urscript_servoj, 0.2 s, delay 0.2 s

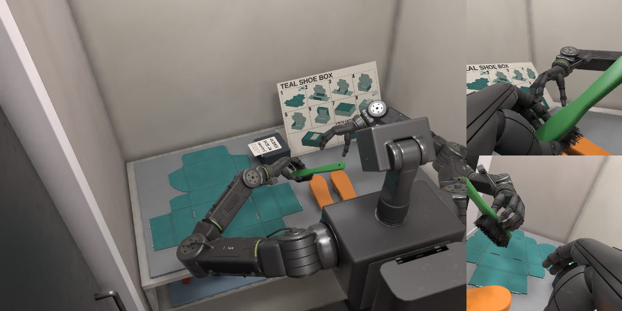R joints 63 39 -56 74 122 -69 -44, 559 -112 165, -23 46 -85, 36 86 37, 71, tips 13 -3 105, 17 81 105, 3 80 105, -11 81 102, -23 82 89. L joints 47 52 -55 111 112 -32 -7, 473 46 181, -19 -74 -65, -72 55 -43, 21, tips 12 -26 105, 19 -59 105, 3 -59 104, -12 -58 102, -23 -56 92. Torso joints 730. Base. Camera -482 440 1203, 73 -13 -67, -26 -96 -9
servoj([1.0921, 0.6847, -0.9821, 1.2897, 2.1252, -1.2053, -0.7685]) # right
rq_move(31) # right
set_thumb([0.013, -0.003, 0.105]) # right
set_index([0.017, 0.081, 0.105]) # right
set_middle([0.003, 0.080, 0.105]) # right
set_ring([-0.011, 0.081, 0.102]) # right
set_little([-0.023, 0.082, 0.089]) # right
servoj([0.8216, 0.9087, -0.9612, 1.9382, 1.9591, -0.5659, -0.1173]) # left
rq_move(190) # left
set_thumb([0.012, -0.026, 0.105]) # left
set_index([0.019, -0.059, 0.105]) # left
set_middle([0.003, -0.059, 0.104]) # left
set_ring([-0.012, -0.058, 0.102]) # left
set_little([-0.023, -0.056, 0.092]) # left
set_torso([0.730])
set_base([0.000, 0.000, 0.0000])

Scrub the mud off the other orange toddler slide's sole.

servoj([1.0373, 0.6749, -0.9283, 1.2675, 2.2255, -1.1029, -0.5816]) # right
set_middle([0.003, 0.081, 0.105]) # right
set_ring([-0.011, 0.082, 0.102]) # right
set_little([-0.023, 0.081, 0.090]) # right
servoj([0.7655, 0.8611, -0.9228, 1.8568, 2.0523, -0.4984, -0.0559]) # left
rq_move(236) # left
set_thumb([0.015, -0.057, 0.090]) # left
set_index([0.017, -0.039, 0.098]) # left
set_middle([0.003, -0.055, 0.103]) # left
set_ring([-0.011, -0.052, 0.100]) # left
set_base([0.000, 0.000, -0.0003])
